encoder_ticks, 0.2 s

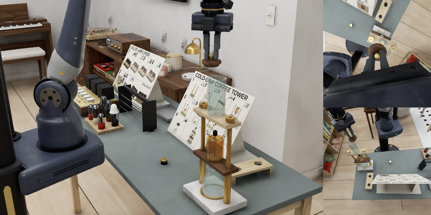R joints 46 27 58 0 95 -71, 394 -343 480, 0 0 -100, 43 -90 0, 16. Torso joints 573. Base. Camera -497 -1098 762, 63 69 -36, 73 -68 -2
2569,2359,2706,2049,3127,1238,16,573,0,0,2048

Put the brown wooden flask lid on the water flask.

2590,2374,2694,2047,3123,1217,11,573,0,0,2048
